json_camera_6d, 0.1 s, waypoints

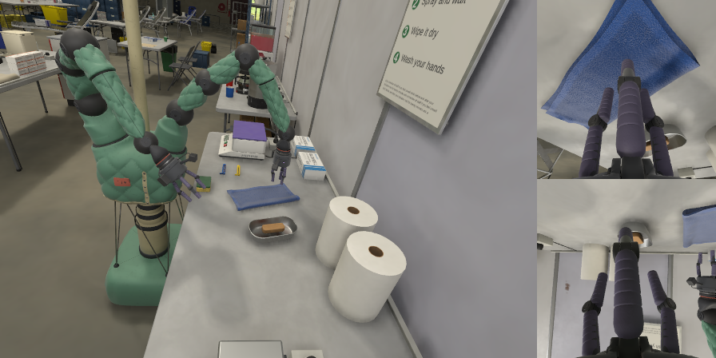R -261 54 979, 61 72 33, -36 -11 92, 67. L 48 3 1314, -13 85 51, 99 7 15, 40. Camera 759, 14 -84 -52
{"right": {"position": [-0.261, 0.054, 0.979], "rotation": [-0.703, 0.685, -0.192, -0.364, -0.114, 0.925], "gripper": 0.067}, "left": {"position": [0.048, 0.003, 1.314], "rotation": [-0.092, -0.526, 0.846, 0.987, 0.066, 0.148], "gripper": 0.040}}

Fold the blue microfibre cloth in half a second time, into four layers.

{"right": {"position": [-0.281, 0.057, 0.955], "rotation": [-0.735, 0.642, -0.220, -0.378, -0.118, 0.918], "gripper": 0.067}, "left": {"position": [0.085, 0.005, 1.321], "rotation": [-0.305, -0.533, 0.789, 0.942, -0.049, 0.331], "gripper": 0.040}}
